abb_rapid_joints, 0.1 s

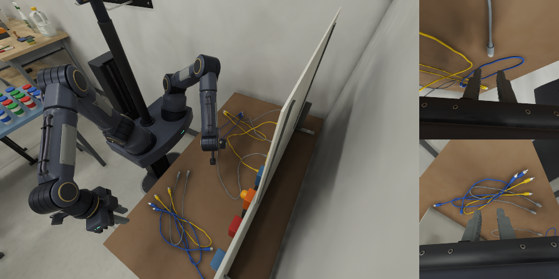R joints -12 14 -61 88 16 75 -107, 380 -458 1059, 16 24 -96, -83 56 0, 25. L joints -25 62 9 86 -42 88 172, 405 72 876, -23 60 -77, -93 -37 0, 25. Torso joints 513. Base. Camera 753 -469 1652, -39 53 -76, 85 53 -6
T_ROB_R: MoveAbsJ [-11.9,13.8,-60.9,87.9,15.6,74.9,-107.4], vmax, fine, tool0;
T_ROB_R: g_MoveTo 24.6;
T_ROB_L: MoveAbsJ [-25.0,62.2,9.5,86.3,-42.3,87.8,172.2], vmax, fine, tool0;
T_ROB_L: g_MoveTo 24.6;
Set_torso [512.9];
Set_base [0.0,0.0,0.0];

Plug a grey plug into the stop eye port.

T_ROB_L: MoveAbsJ [-25.8,61.5,4.9,87.0,-37.9,85.6,172.7], vmax, fine, tool0;
